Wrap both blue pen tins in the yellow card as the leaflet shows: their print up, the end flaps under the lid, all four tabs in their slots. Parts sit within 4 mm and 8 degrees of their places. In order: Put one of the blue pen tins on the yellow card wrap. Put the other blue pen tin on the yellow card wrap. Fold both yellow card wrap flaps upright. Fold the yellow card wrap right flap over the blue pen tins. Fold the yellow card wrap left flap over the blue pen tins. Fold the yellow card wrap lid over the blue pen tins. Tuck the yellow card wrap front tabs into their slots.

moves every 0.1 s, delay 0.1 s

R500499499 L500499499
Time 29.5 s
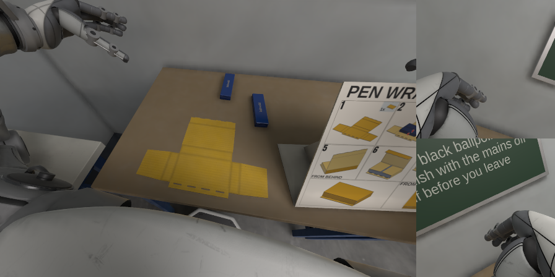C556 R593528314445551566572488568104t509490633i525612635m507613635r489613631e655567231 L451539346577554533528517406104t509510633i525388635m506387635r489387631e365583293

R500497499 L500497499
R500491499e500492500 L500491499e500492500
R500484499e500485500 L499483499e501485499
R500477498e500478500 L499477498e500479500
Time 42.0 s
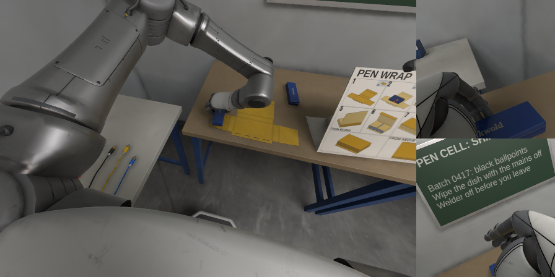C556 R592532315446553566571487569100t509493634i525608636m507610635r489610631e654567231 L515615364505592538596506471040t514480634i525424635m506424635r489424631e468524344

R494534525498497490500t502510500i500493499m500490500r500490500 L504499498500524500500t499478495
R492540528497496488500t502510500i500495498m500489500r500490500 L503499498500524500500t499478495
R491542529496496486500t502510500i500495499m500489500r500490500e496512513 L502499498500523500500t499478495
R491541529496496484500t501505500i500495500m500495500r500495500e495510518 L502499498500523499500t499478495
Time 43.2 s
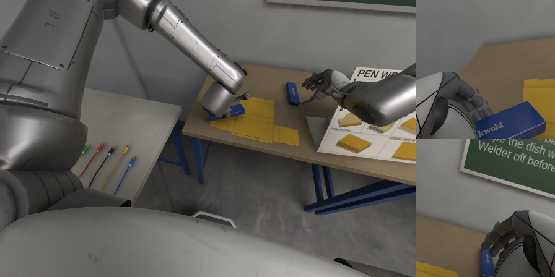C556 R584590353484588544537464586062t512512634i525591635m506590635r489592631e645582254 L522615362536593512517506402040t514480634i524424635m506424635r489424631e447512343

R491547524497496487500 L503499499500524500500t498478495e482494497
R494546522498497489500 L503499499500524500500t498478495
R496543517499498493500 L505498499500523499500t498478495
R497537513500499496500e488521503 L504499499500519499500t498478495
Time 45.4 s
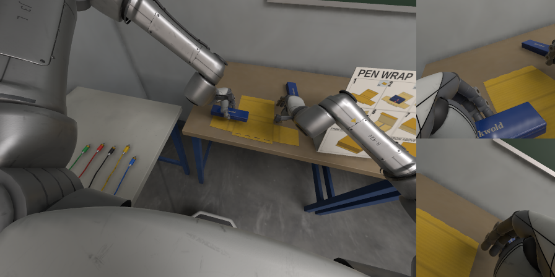C556 R580621364497592540526462589062t512512634i525590635m506591635r489592631e637595259 L525615361538593495472507404040t513481634i525424635m506424635r489425631e438509341

R490500501 Lt497480496i499509498
R487500502t500498500 Lt497478495m500506498
R484500502t500497500 Lt497477495i499510497
R481500502 Lt497478495
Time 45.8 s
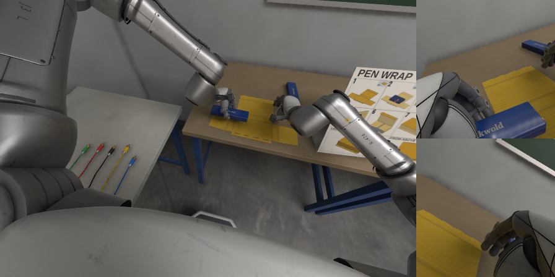C556 R576621365497592540526462589061t512513634i525590635m506591635r489592631e634597262 L525615361538593495472507404040t514480634i525424635m506424635r489424631e439509341

R477500503500500500500 Lt497478495
R476500504t499496500e494486524 Lt497477495
R476500504e500468530 Lt497477495
R478500504e499466530 Lt497477495
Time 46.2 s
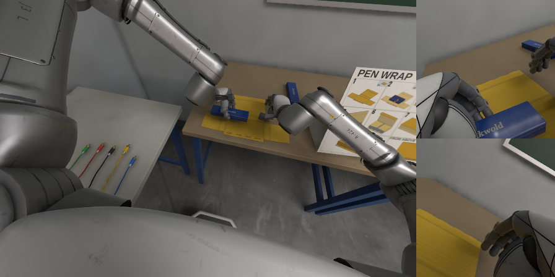C556 R566621367498592540526462589062t512512634i525590635m506591635r489592631e632591272 L525615361538593495472507404040t514480634i525424635m506424635r489424631e439509341

R480500503e496472527 Lt497477495
R483500503t499496500e494479522 Lt496477495
R489500502e494489514 L499499499t496477495
R495500500e497497505 Lt496477495
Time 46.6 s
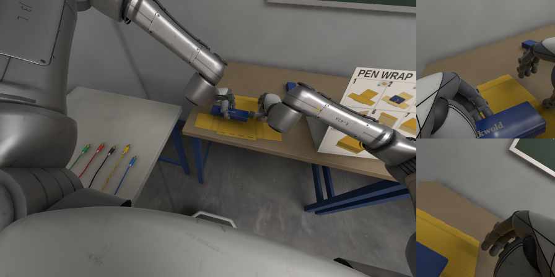C556 R559621368498592540526462589063t512511634i525590635m506591635r489592631e630582281 L525615361538593495472507404040t514480634i525424635m506424635r489424631e439509341

Re498500502 Lt496477495
Lt496477495
Lt496477495
R502497499 Lt496477495
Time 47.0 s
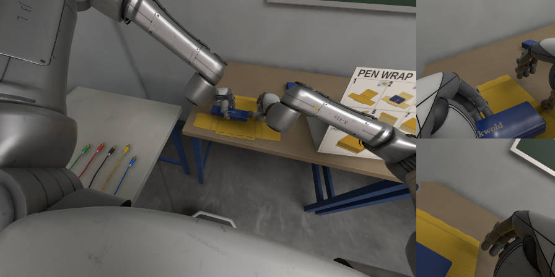C556 R559621368497592539526463589063t512511634i525590635m506591635r489592631e630581281 L525615361538593495472507404040t514480634i525424635m506424635r489424631e438509341

R506491500t499496501 Lt496477495
R514481504500503501500t500499500 Lt496477495
R522473508500508502500t500502500 Lt496477495
R527474513500516504500t501503500 L503500497t496477495
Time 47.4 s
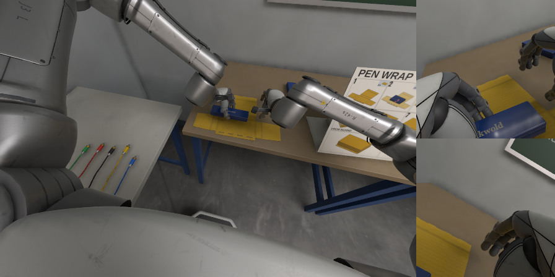C556 R565614370498592539532463587065t512509634i525590635m506591635r489592631e633577280 L525615361538593495472507404040t514480634i525424635m506424635r489424631e438509341

R529480517500523506500 L508501495500499500500t496477495
R527487519500527507500 L511502494499497500500t496477495
R525491519500528508500e485493520 L513503493500496500500t496477495
R524494518500528507500e486480523 L513502493500497500500t496477495
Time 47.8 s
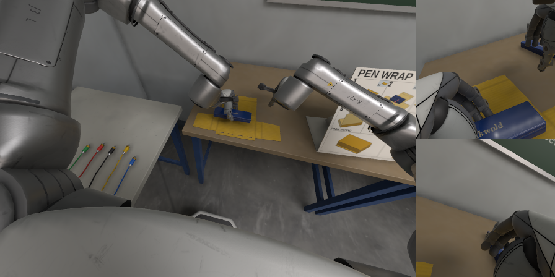C556 R578608378502592539566469569064t512511634i525590635m506591635r489592631e629574286 L530616359538593496475506403040t514480634i525424635m506424635r489424631e444511342

R523495518501528507500e485471525 L512501494500497500500t496477495
R523497518500528507500e483470525 L509501495t496477495
R523498518500528507500e479473525 L507501495t495477495
R523499518500528507500e477475524 Lt495477494i499510498
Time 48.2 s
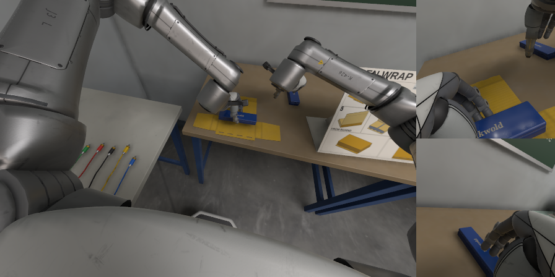C556 R589608387508593537591479534064t512511634i525590635m506591635r489592631e622562296 L535617357538593497478506403040t514480634i525424635m506424635r489424631e449512343

R525499519500528507500e476473523 Lt495477494
R527500520499528507500e473477522 Lt495477495
R529501522500527507500e469482522 Lt495478495
R530505522500521506500e470492519 L500499499t495478495
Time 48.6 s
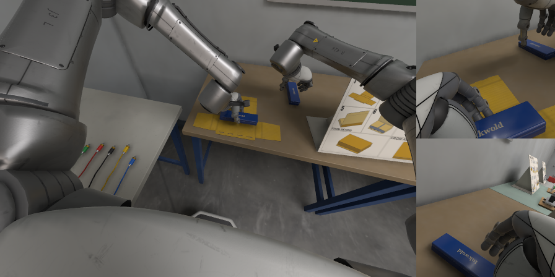C556 R601608396512594532599490493064t512511634i525590635m506591635r489592631e611551306 L535617356538593497478506403040t514480634i525424635m506424635r489424631e449512342

R530509522500514504500e471503516 Lt495478495
R522514516500507501500 Lt495478495
R511518507 Lt495478495
R504513501 Lt495478495
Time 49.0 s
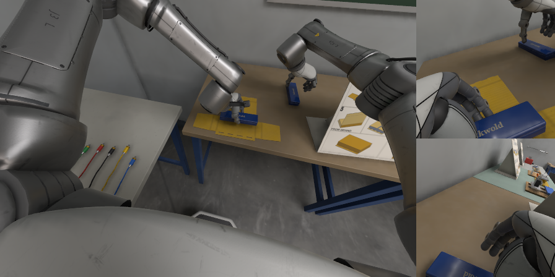C556 R611615403512595530598494479063t512511634i525590635m506591635r489592631e602553310 L535618356538593497478506403040t514480634i525424635m506424635r489424631e449512342

Lt495478495
Lt495478495
R499499498 Lt495478495
L499499499t494478495
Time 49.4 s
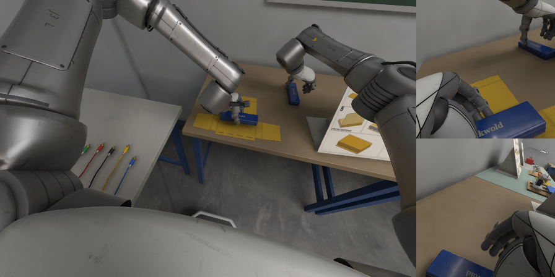C556 R611616403513594530598493480063t512511634i525590635m506591635r489592631e602554310 L535617356538593497478506403040t514480634i525424635m506424635r489424631e449512342

Lt494478495
R499501499 L499501499t494478495
R499505499 L499505500t494478495
R499509499t500502500i500497500m500497500r500497500 L499509501t494478495
R500512499t501504500i500496500m500496500r500496500 L499509500500501500500t494478495
